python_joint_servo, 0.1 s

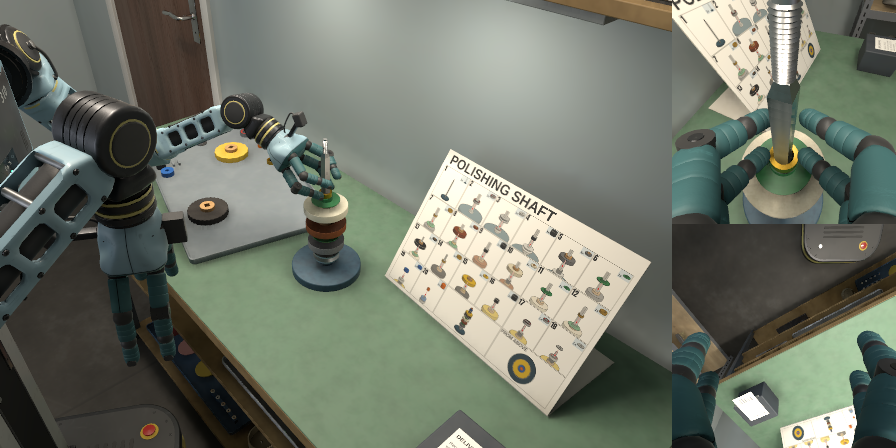R joints 49 82 -22 127 -77 115 135, 339 -333 352, 0 0 -100, 0 100 0, 112, tips 19 -66 131, 19 66 131, -19 66 131, -19 -66 131. L joints 24 14 -16 98 42 -60 69, 620 81 221, 66 -56 -50, -65 -76 0, 18, tips 19 19 130, 19 -15 129, -19 -19 130, -19 20 130. Torso joints 743. Base. Camera 453 -816 812, 16 78 -60, 98 -20 0
right.servo_j([0.855, 1.426, -0.375, 2.223, -1.341, 2.011, 2.361])
right.gripper.move(0.112)
right.move_thumb(0.019, -0.066, 0.131)
right.move_index(0.019, 0.066, 0.131)
right.move_middle(-0.019, 0.066, 0.131)
right.move_ring(-0.019, -0.066, 0.131)
left.servo_j([0.418, 0.243, -0.288, 1.717, 0.731, -1.048, 1.202])
left.gripper.move(0.018)
left.move_thumb(0.019, 0.019, 0.130)
left.move_index(0.019, -0.015, 0.129)
left.move_middle(-0.019, -0.019, 0.130)
left.move_ring(-0.019, 0.020, 0.130)
torso.move(0.743)
base.move(0.000, 0.000, 0.000)

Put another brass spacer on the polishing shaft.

left.servo_j([0.416, 0.243, -0.288, 1.715, 0.732, -1.045, 1.199])
left.gripper.move(0.049)
left.move_thumb(0.019, 0.033, 0.131)
left.move_index(0.019, -0.033, 0.131)
left.move_middle(-0.019, -0.033, 0.131)
left.move_ring(-0.019, 0.033, 0.131)
